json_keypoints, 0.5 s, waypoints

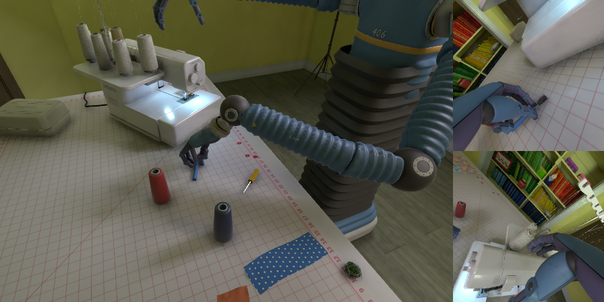R 810 -189 383, 0 0 -100, 100 0 0, 116, tips 15 -27 139, 23 111 142, 6 111 142, -11 112 137. L 851 108 15, 0 0 -100, -91 40 0, 17, tips 17 -52 142, 24 -83 142, 6 -84 142, -9 -30 64. Camera 1022 726 581, -29 -72 -63, -93 38 0
{"right": {"points": [810.4, -189.2, 502.5, 742.0, -189.2, 382.7, 878.2, -189.2, 382.3], "thumb": [15.0, -27.0, 138.7], "index": [23.0, 110.7, 142.2], "middle": [6.1, 111.0, 142.1], "ring": [-10.6, 111.5, 137.5]}, "left": {"points": [851.1, 108.4, 134.7, 834.1, 115.5, 14.7, 868.0, 100.5, 14.8], "thumb": [16.7, -51.7, 142.5], "index": [24.3, -83.0, 142.2], "middle": [6.3, -84.5, 142.2], "ring": [-8.8, -30.2, 64.5]}}

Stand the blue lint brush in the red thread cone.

{"right": {"points": [810.3, -189.0, 502.4, 742.1, -189.2, 382.5, 878.3, -189.2, 382.4]}, "left": {"points": [851.1, 108.4, 134.5, 837.2, 114.1, 14.5, 865.0, 101.9, 14.5], "thumb": [17.1, -51.1, 142.7], "index": [23.3, -75.2, 142.3], "middle": [6.2, -77.7, 142.2], "ring": [-8.8, -28.3, 61.0]}}
